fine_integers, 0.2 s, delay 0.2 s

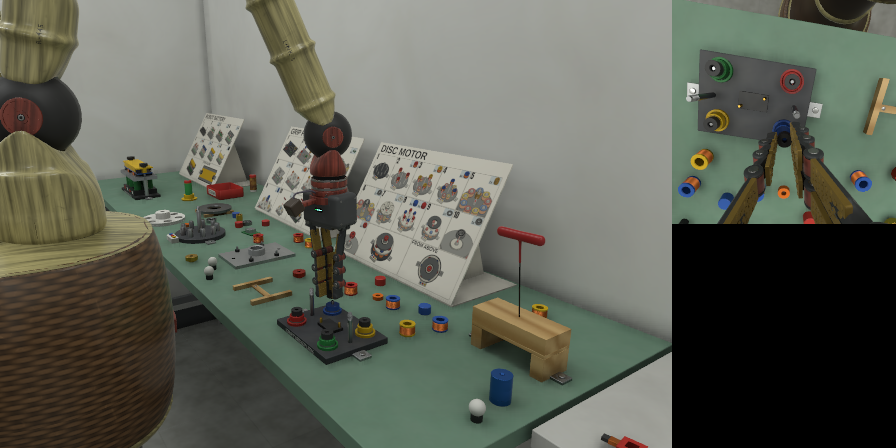R 476 -96 64, 0 -1 -100, -33 94 -1, 17. Base. Camera 98 -934 449, 40 87 -28, 91 -42 -1
47555,-9566,6403,-5315,30926,-100,1724,0,0,0

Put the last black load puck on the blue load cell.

47530,-9673,5025,-5309,30919,-101,30,2,-2,0
